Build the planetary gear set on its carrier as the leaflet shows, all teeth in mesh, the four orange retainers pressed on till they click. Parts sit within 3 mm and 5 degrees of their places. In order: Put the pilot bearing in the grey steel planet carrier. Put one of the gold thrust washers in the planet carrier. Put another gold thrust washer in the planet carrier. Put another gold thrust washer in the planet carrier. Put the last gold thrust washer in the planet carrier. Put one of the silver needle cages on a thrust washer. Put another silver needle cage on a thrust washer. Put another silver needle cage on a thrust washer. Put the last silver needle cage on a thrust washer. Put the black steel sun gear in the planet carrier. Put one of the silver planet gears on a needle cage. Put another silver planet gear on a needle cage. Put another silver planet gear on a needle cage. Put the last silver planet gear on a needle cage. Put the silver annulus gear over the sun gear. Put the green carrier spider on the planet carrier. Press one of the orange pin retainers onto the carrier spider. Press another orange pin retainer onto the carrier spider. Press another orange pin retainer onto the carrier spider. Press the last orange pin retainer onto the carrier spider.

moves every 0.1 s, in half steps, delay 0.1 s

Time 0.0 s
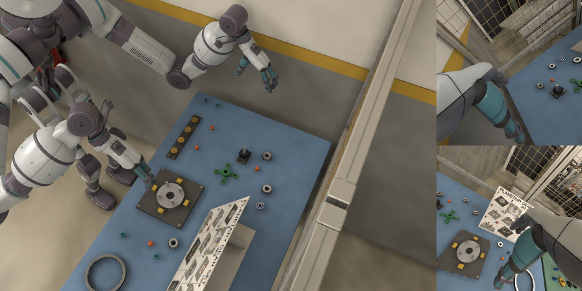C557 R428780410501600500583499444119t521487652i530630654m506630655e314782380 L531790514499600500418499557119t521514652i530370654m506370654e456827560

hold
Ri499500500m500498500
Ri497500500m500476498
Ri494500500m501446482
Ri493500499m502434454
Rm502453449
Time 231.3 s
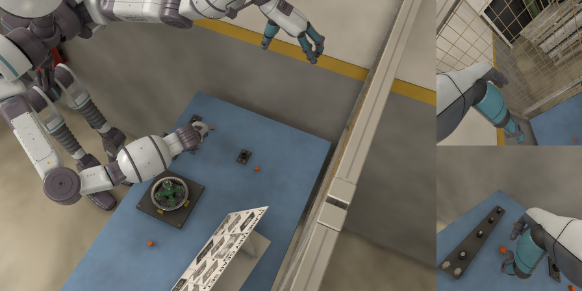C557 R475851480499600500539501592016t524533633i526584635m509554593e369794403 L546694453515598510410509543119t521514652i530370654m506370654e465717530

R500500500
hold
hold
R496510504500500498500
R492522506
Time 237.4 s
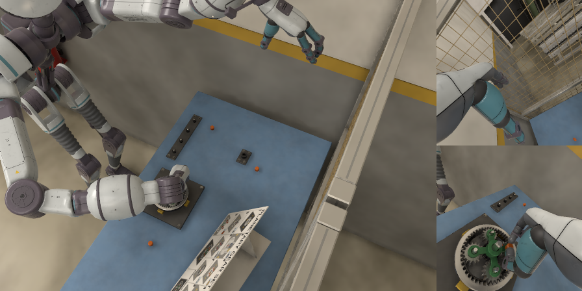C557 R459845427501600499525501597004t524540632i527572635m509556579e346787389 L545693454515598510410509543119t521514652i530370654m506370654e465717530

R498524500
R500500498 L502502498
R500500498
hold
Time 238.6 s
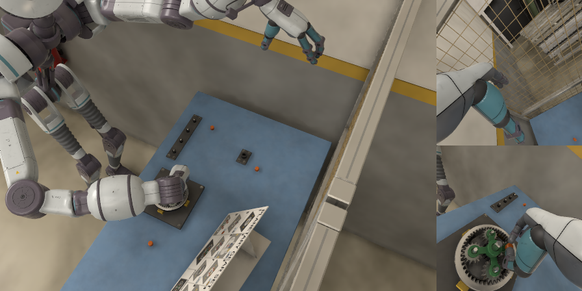C557 R459844426500600499525501597003t524541633i528572636m509556579e346787389 L546694453515598510410509543119t521514652i530370654m506370654e465717530

hold
hold
R500496500t501505498i501495497
Rt501500500i501500500
R500494500t500499500i500501500
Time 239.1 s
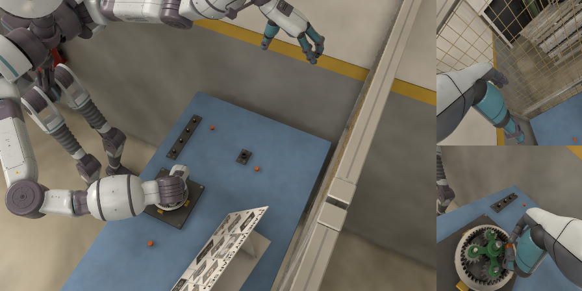C557 R459844427500600499525500597003t524541634i527572636m509556579e346787389 L546694453515598510410509543119t521514652i530370654m506370654e465717530

hold
Rt500498500i500502500m500500501
Rt500496500i499506500m500499506
R500490500t500494500i499508499m500498509
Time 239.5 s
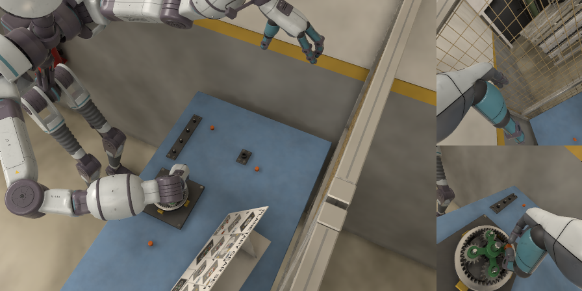C557 R459843427500600499525501597005t524539634i527573636m509556579e346787389 L545694453515598510410509543119t521514652i530370654m506370654e465717530

R500472500t500496499m500498509
R502448502t500499500m500500507
R508436504t500499500i500502500m500501505e510470496
R542452514502506500500t500498500i499503500e538476510 L500500500
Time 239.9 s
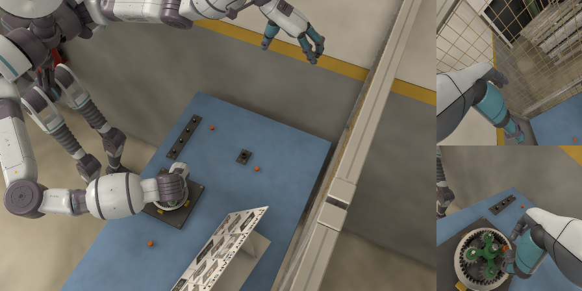C557 R459838427500600499525501597012t524535633i526581635m509554589e346785388 L546694453515598510410509543119t521514652i530370654m506370654e465717530

R580480527502514500500m500500502e568488527
R602512537500520502500e582504539
R608522537500524500500e581506543
R608526537500526500500e577506547
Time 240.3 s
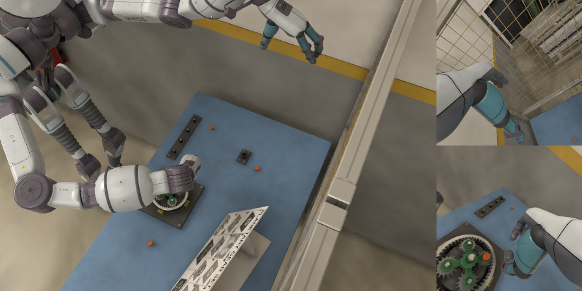C557 R472832431500600500532500595016t524533633i525584635m509554593e357782392 L545694453515598510410509543119t521514652i530370654m506370654e465717530

R606526537500528498500e575506551
R604526539498528498500e575506555
R606526537498528498500e573504557
R606528539498528498500e575504563
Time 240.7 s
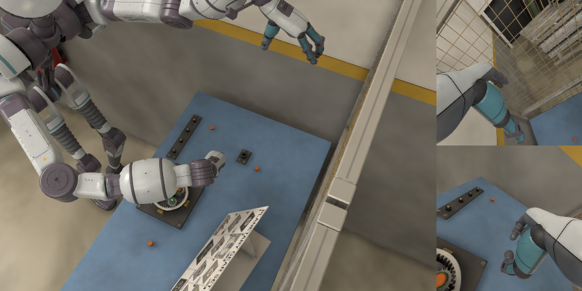C557 R493837438499600501549500587016t524533633i525584635m509554593e373783402 L545694453515598510410509543119t521514652i530370654m506370654e465717530

R608530537498528498500e575504569
R608526537498528498500e575498577
R604526537498528498500e575496583
R596526537498528496500e569498583
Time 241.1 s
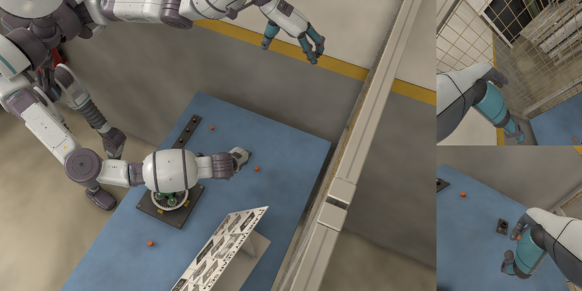C557 R515842445499600501565500576016t524533633i525584635m509554593e390783417 L546694453515598510410509543119t521514652i530370654m506370654e465717529

R588524533498526496500e561496583
R572526525498526498500e549496571
R556526519498524498500e537498558
R534526510498518498500e518506534
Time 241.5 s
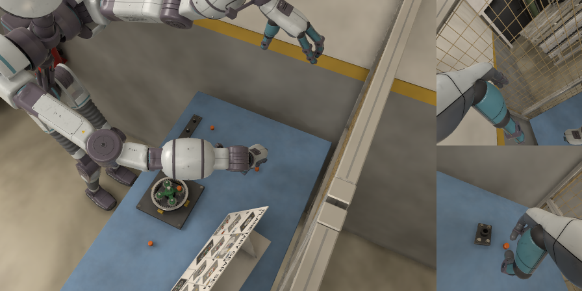C557 R532846452499600501577500563016t524533633i525584635m509554593e403782434 L546694453515598510410509543119t521514652i530370654m506370654e465717530

R518520504498512496500e506508514
R506514500498508498500e498508500
R502506500e498504496
Re498502496
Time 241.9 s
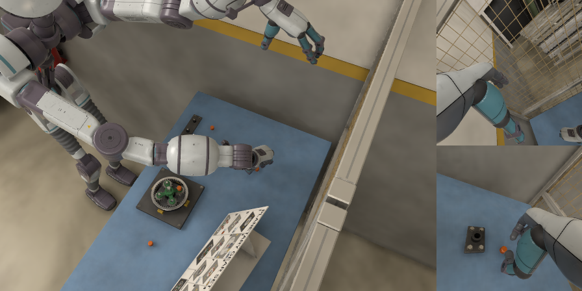C557 R537850453500600500583500556016t524533633i525584635m509554593e406783439 L546694453515598510410509543119t521514652i530370654m506370654e465717530

hold
hold
R500512504
R500526508
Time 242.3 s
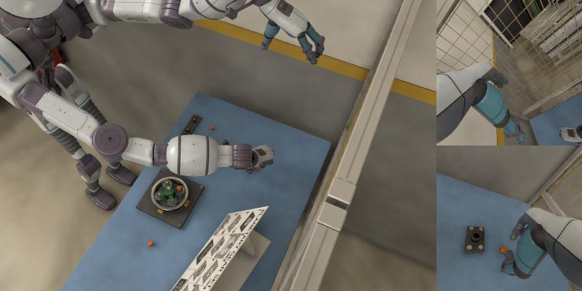C557 R537850453500600500583500555016t524533633i525584635m509554593e406783439 L546694453515598510410509543119t521514652i530370654m506370654e465717529

R500536508
R502536502t500502500i500498500
R502528500t500505500i501495500
R500518500
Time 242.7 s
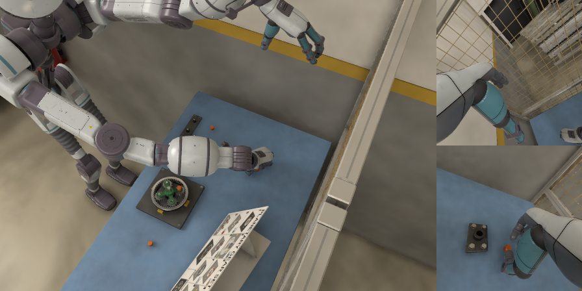C557 R538856454500600500583500555015t524533633i525583635m509554593e407786442 L546694453515598510410509543119t521514652i530370654m506370654e465717529

Ri501495500
Ri500495500
Rt500501500i500495500
R500502500t500502500i500495500
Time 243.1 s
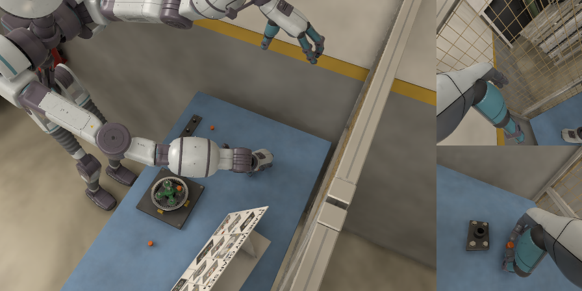C557 R538858454500600500583500555007t524538633i527577635m509554593e407787443 L546694453515598510410509543119t521514652i530370654m506370654e465717529

Rt500503500i501495500
Rt500501499i500499499
Rt501504497i501496497m500500497
Rt501508496i501493496m500499496
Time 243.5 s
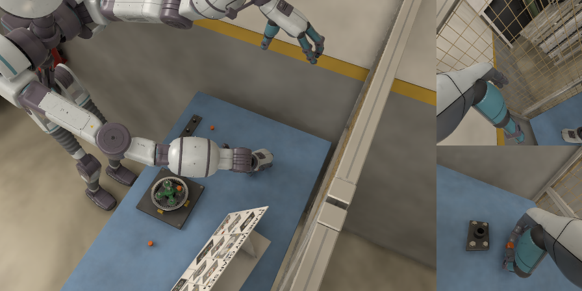C557 R538858454500600500583500555005t524539633i527573636m509554593e407787443 L546694453515598510410509543119t521514652i530370654m506370654e465717529

R500496500i501492496
R500486500t501509497i502491497m500500496
R500474500m500500496
R498464498t501506498i501494498m500500496
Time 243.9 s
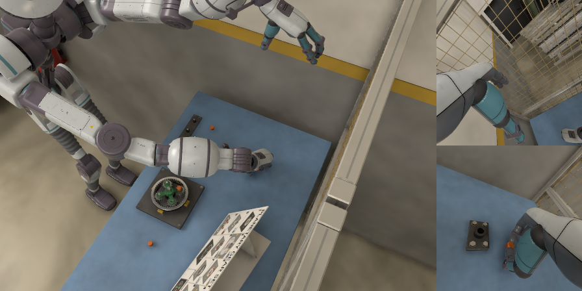C557 R537858454500600500583500555003t524540632i527572634m509554588e407787442 L546694453515598510410509543119t521514652i530370654m506370654e465717529

R480456490t501503499i500497498m500500496e475482446
R458452478m500500496e453482415
R428458461t501504499m500500496e427488387
R409466453t501505498i501495498m500501497e411494383
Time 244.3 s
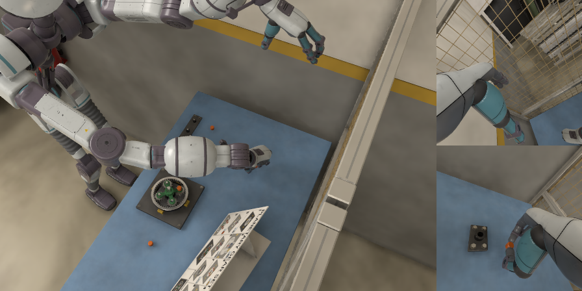C557 R534850452500600499583500555004t524539633i527573635m509554583e402784432 L546694454515598510410509543119t521514652i530370654m506370654e465717530

R397472447502500500500t500506498i501494498m500501498e401496385
R399472449t500507497i501493497m500501498e401494399
R399472449t501508497i501492497m500501499e403492409
R399474451t502509497i502492496m500501499e405492419
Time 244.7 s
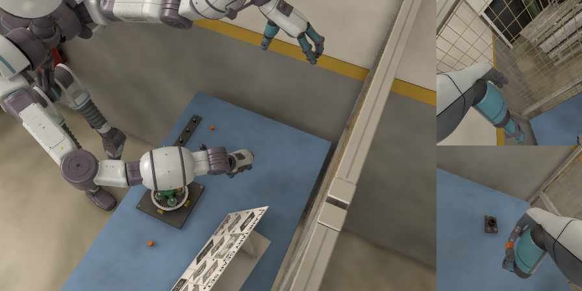C557 R515844443501600499584499555004t524540633i527572635m509555580e383782410 L545694453515598510410509543119t521514652i530370654m506370654e465717529

R399474449502500502500e403488427
R399472449t502510497i502491496e403486435
R397472447e401486441
R397474449e401488447
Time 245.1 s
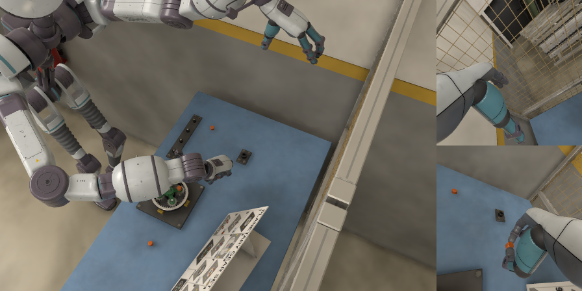C557 R494838433501600499584499555004t524540633i528572635m509556579e363779394 L546694453515598510410509543119t521514652i530370654m506370654e465717530

R399474449e401486451
R399474449e401484457
R399476449e398484463
R401480449e398486469
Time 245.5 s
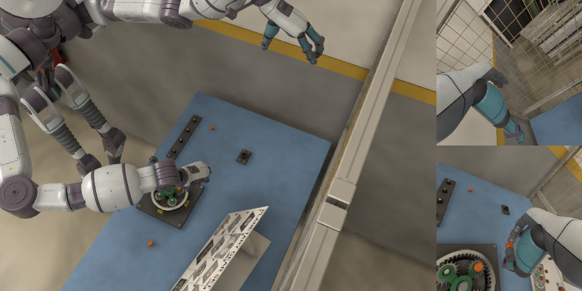C557 R474833424501600500584499555003t524540633i528572636m509556579e342777384 L546694453515598510410509543119t521514652i530370654m506370654e465717529

R407496453500502502500e406492475
R418514459e418500483
R450534473e450508493
R480546488e480514500
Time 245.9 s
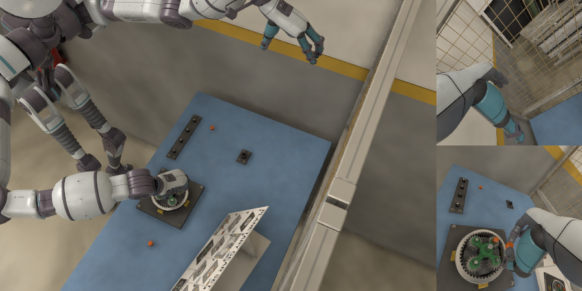C557 R455832415501600499584499554003t524540633i528572636m509556579e323775379 L545694453515598510410509543119t521514652i530370654m506370654e465717529

R496546498t501509497
R500532500t501506498i500494497
R502512500t501504499i500495498
hold
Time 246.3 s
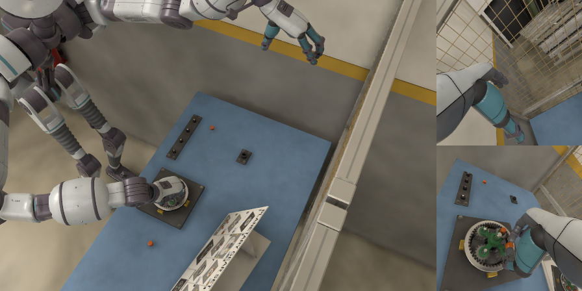C557 R452840413500600500584500554004t524540633i527572636m509556579e320778380 L546694453515598510410509543119t521514652i530370654m506370654e465717530

R498500500t501505498
hold
hold
R502502500
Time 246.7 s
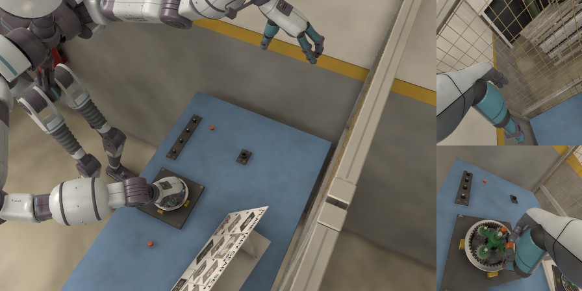C557 R452841413500600500584500554004t525540634i527573636m509556579e321778380 L545694453515598510410509543119t521514652i530370654m506370654e465717529

R502506498
R502510498
R502510498
R502510498
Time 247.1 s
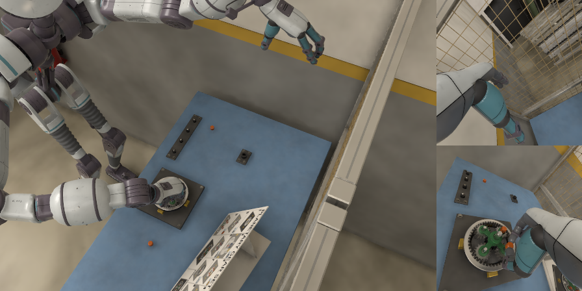C557 R453842413500600500584500554004t525540634i527573636m509556579e321778380 L546694453515598510410509543119t521514652i530370654m506370654e465717529

R502510498
R500510500
R500508500
R500508500
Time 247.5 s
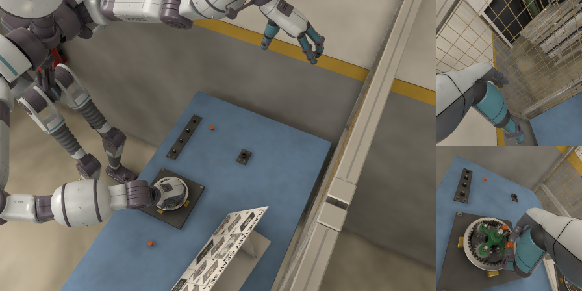C557 R453844413500600500584500554004t525540634i527573636m509556579e321779380 L546694453515598510410509543119t521514652i530370654m506370654e465717529

R500508500
R500508500
R500506500
R500506500
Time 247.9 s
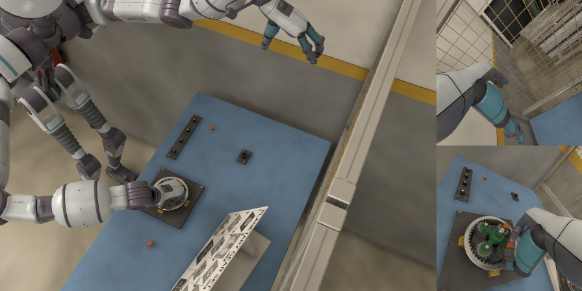C557 R453845413500600500584500554004t525540634i527573636m509556579e321780380 L546694453515598510410509543119t521514652i530370654m506370654e465717529

R500506500
R500506500
R500508500t501506498i501494497
R500510500t501507498i501493497
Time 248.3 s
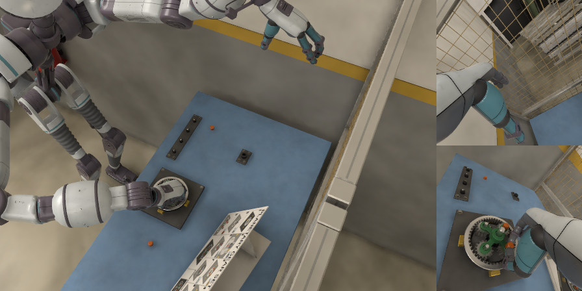C557 R453846413500600500584500554004t525540633i527573636m509556579e321781380 L545694453515598510410509543119t521514652i530370654m506370654e465717529

R500512500t501508497i501493496
R500512500t501509497i501492496
R500514500i502491496
R500514500t502510496
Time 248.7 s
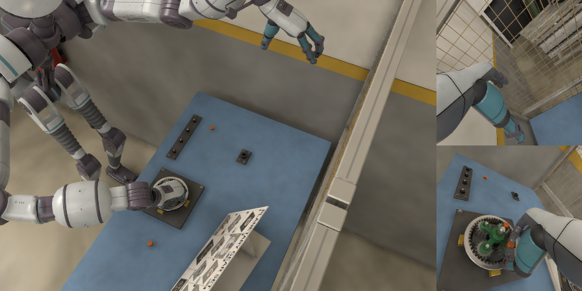C557 R453846413500600500584500554004t524540633i527572635m509556579e321781380 L545694453515598510410509543119t521514652i530370654m506370654e465717529

R498516500t502510497
R498518500
R498520502
R498518502
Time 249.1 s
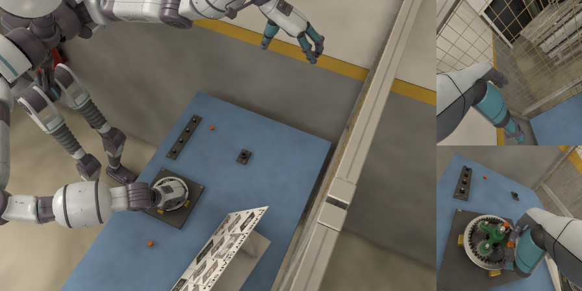C557 R453847413501600500584499554004t525540633i528572634m509556579e321781380 L545694453515598510410509543119t521514652i530370654m506370654e465717529

R498514502
R500502500
hold
R500504500500500500500
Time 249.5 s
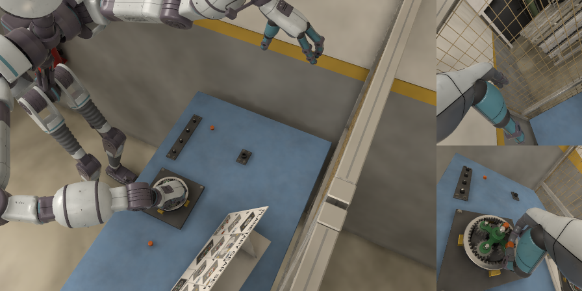C557 R453846413500600500584500554004t525540633i528572635m509556579e321781380 L546694453515598510410509543119t521514652i530370654m506370654e465717529

L500500500
hold
hold
R498502502
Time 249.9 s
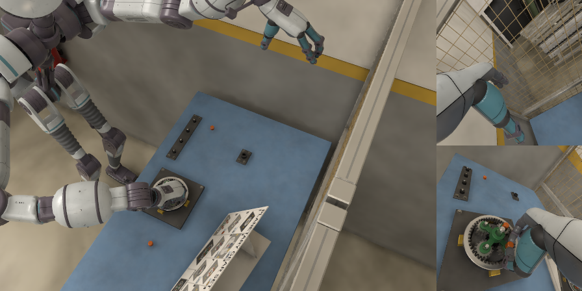C557 R453846413501600500584499554004t525540633i528572635m509556579e321781380 L545694453515598510410509543119t521514652i530370654m506370654e465717530

R498500502
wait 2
Rt500506497i501492496
Rt500504499i500495498
Rt500505498i500494497
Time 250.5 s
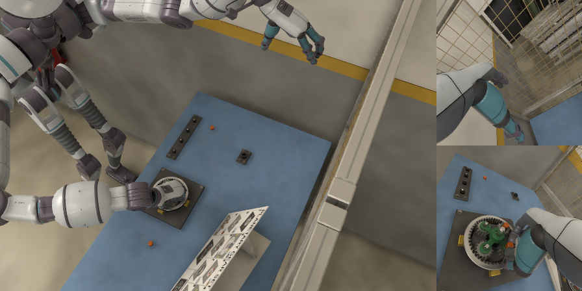C557 R453846413500600500584500554004t524540633i527573635m509556579e321781380 L546694453515598510410509543119t521514652i530370654m506370654e465717530

R500500500t501503499i501497499
R500498500t501501500i501500500
Rt501500500
Rt500499500i500501500
hold
Rt500499499i500501499
R500494500t500495499i499505499m500500501
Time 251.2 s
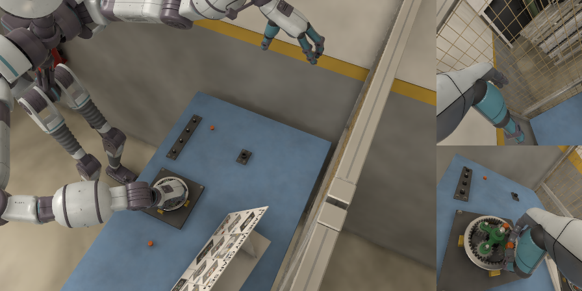C557 R453846413500600500584500554007t524538634i527575636m509556579e321781380 L546694453515598510410509543119t521514652i530370654m506370654e465717530

R500480500t500494500i498508499m500499506
R500460500t500497500i499506500m500498509
R500442500t500501500i499502500m500498509
R492438482t500502500m500500507
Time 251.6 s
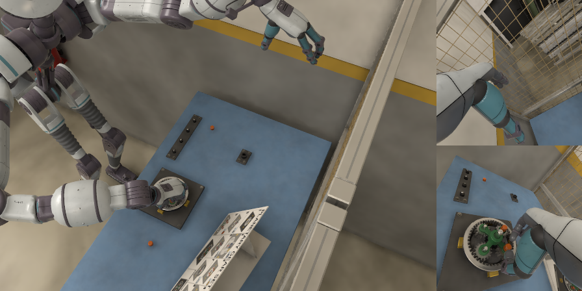C557 R453842413501600500584500554014t524533633i526582635m509554584e321780380 L546694453515598510410509543119t521514652i530370654m506370654e465717530

R477450450500502502500m500501505e472472492
R461484422500506502500t500498500i500502500e456480491
R455516411500510502500m500500502e448494493
R453542409500510502500e450510497
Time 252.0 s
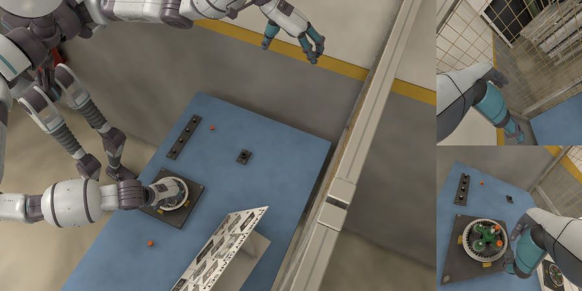C557 R449832405500600500585500552013t524535633i526582635m509554592e316775379 L546694454515598510410509543119t521514652i530370654m506370654e465717530

R457548409500510500500i500501500e454508497
R461546414500510500500
R463544424500512500500
R467540436498510500500
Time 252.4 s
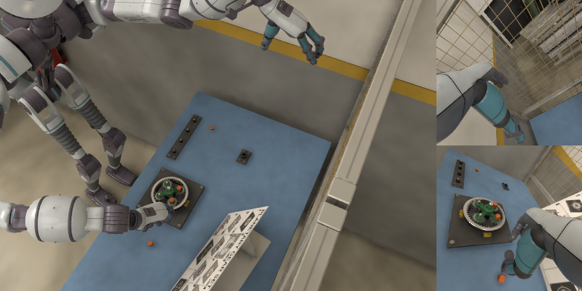C557 R440841387500600500589500546016t524533633i526584635m509554593e306776378 L546694453515598510410509543119t521514652i530370654m506370654e465717529

R473536448498510500500
R482532466500508500500
R492526482500506502500
R496518492
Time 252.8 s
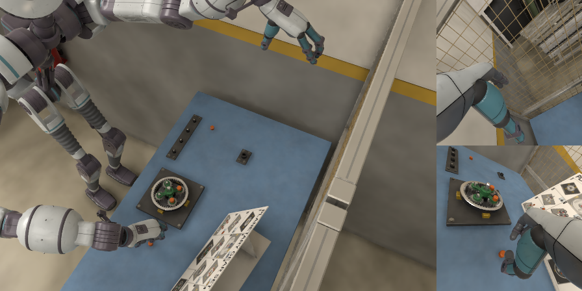C557 R434849376500600501592500540016t524533633i526584635m509554593e301779379 L545694453515598510410509543119t521514652i530370654m506370654e465717530

R500508498498502500500
hold
hold
hold
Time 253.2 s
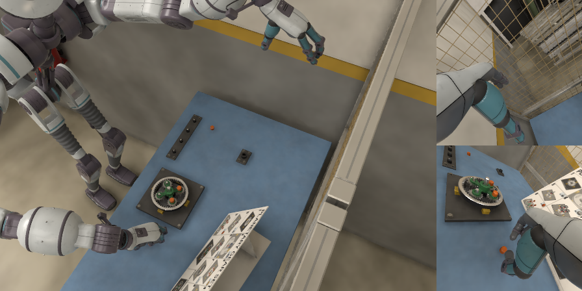C557 R434851375499600500592501538016t524533633i526584635m509554593e301779379 L546694453515598510410509543119t521514652i530370654m506370654e465717530

R498510504
R498522506
R498534504e502506502
R500534502t500501500i500498500
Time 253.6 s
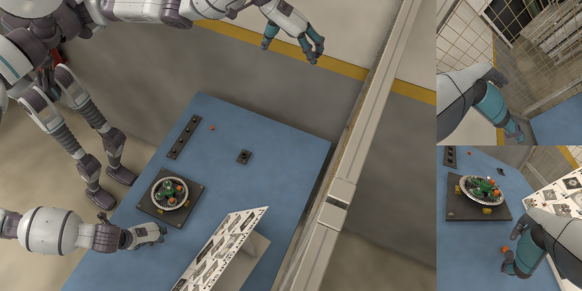C557 R433853376499600500592501538016t524533633i526584635m509554593e301780379 L546694453515598510410509543119t521514652i530370654m506370654e465717529

R502526500500500498500t500505500i500495500
R500518502
R500508500i500495500 L500500500
Ri500495500
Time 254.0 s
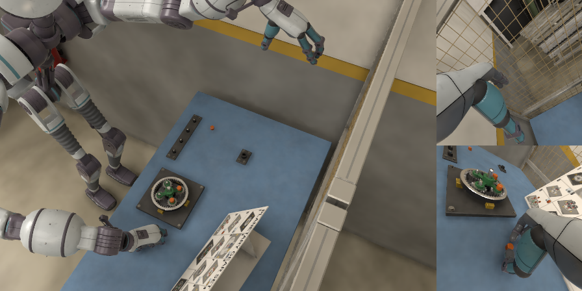C557 R434858376500600500592500538010t524537633i526580635m509554593e302782379 L546694453515598510410509543119t521514652i530370654m506370654e465717530

Ri501495500
Rt500501500i501495500
Rt500503500i501495500
Rt500504500i500495500
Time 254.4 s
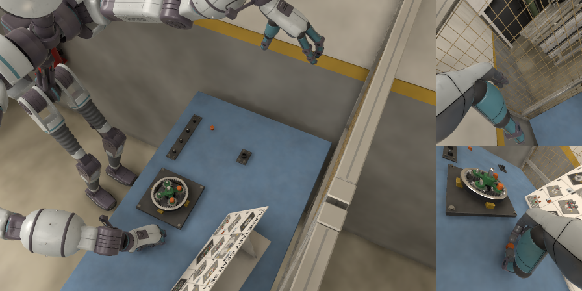C557 R434859376500600500592500538005t524538633i527574635m509554593e302782380 L546694453515598510410509543119t521514652i530370654m506370654e465717530

Rt500502499i500498498m500500499
R500500500t501506497i501495496m500500496
R500496500t502509496i502492495
R500488500t501508496m500500496
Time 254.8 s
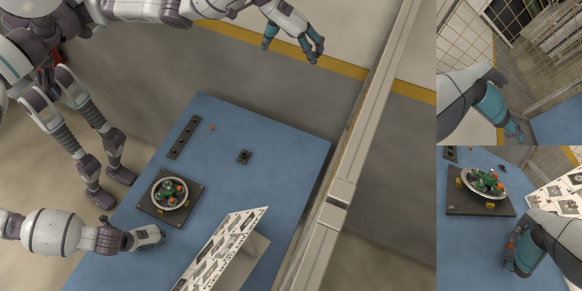C557 R434859376500600500592500538003t524540633i527572635m509554590e302782379 L546694453515598510410509543119t521514652i530370654m506370654e465717530

R500474500t501509497i502490496m500500496
R500464504m500500496
R504450520500498500500m500500496
R510442540500494500500m500500496
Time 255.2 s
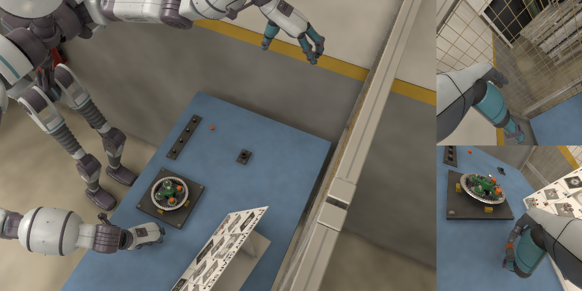C557 R434853377500600500592500538003t524540633i528572636m509554585e301780379 L546694453515598510410509543119t521514652i530370654m506370654e465717530

R517438566500492500500e510476494
R519442586502490502500t501510496i501491495m500500496e516480496
R523442598502490500500e522482496
R523442600500490500500e526486498
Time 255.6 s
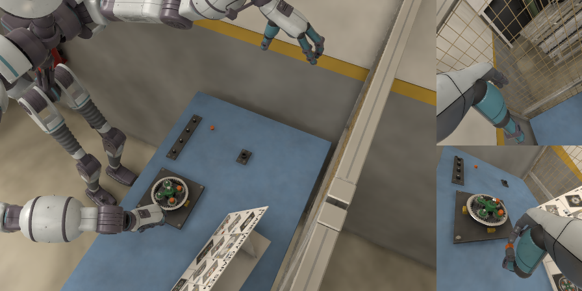C557 R437841390500600500590500544003t524540633i528572636m509554581e302776378 L546694453515598510410509543119t521514652i530370654m506370654e465717529

R521450604500488500500m500502499e532488498
R523456606502488500500e538494500
R523476608502490500500e542498500
R525490610502490500500e548504503
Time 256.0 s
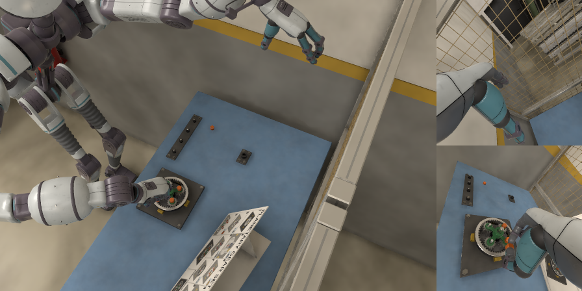C557 R441832411500600500586500550004t524540633i527572636m509556579e308774378 L546694453515598510410509543119t521514652i530370654m506370654e465717530

R521504604502490500500
R519516590502490500500
R511534556
R504546526500496500500
